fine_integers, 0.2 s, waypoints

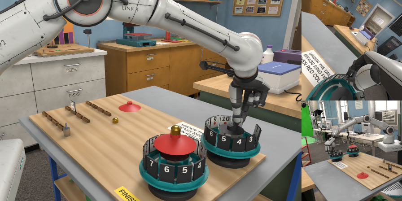R 868 130 127, 6 5 -100, 77 63 8, 1, tips 20 55 176, 33 77 178, 9 77 178, -14 61 80, -31 59 73. Base. Camera 335 -515 465, 29 89 -34, 95 -31 2
86825,13025,12681,13246,28044,1063,68,2034,5513,17649,3332,7724,17765,863,7699,17786,-1420,6089,7991,-3088,5903,7264,0,0,0

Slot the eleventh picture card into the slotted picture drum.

86820,13026,12687,13249,28046,1065,264,2037,5460,17642,3319,7793,17784,852,7786,17789,-1457,6060,7994,-3033,5898,7267,-17,6,-1
